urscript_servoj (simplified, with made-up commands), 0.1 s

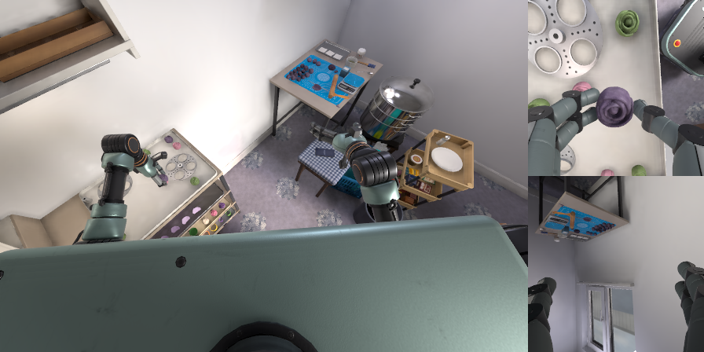R joints -18 19 140 3 -56 -73, 499 -273 1198, 91 0 -42, 0 100 0, 126, tips 0 -75 146, 12 74 147, -12 74 147. L joints 8 29 92 28 -100 30, 456 399 987, 0 1 -100, -87 -49 0, 34, tips 0 25 145, 12 -25 146, -12 -25 147. Torso joints 918. Base. Camera 113 -9 1658, 44 -3 -90, -7 -100 0
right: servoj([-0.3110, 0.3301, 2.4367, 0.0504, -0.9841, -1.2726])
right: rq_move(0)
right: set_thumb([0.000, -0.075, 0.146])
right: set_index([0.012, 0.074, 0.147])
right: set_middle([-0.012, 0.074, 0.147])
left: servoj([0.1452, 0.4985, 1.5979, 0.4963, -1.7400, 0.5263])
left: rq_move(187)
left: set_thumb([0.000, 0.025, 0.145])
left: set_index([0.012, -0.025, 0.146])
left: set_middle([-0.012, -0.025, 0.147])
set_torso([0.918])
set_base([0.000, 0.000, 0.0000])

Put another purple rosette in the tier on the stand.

right: servoj([-0.3030, 0.2955, 2.4361, 0.0468, -0.9938, -1.3073])
left: servoj([0.1485, 0.5034, 1.5851, 0.5034, -1.7326, 0.5210])
left: rq_move(217)
left: set_thumb([0.000, 0.016, 0.143])
left: set_index([0.012, -0.017, 0.144])
left: set_middle([-0.012, -0.018, 0.145])
set_base([0.005, 0.018, 0.0551])
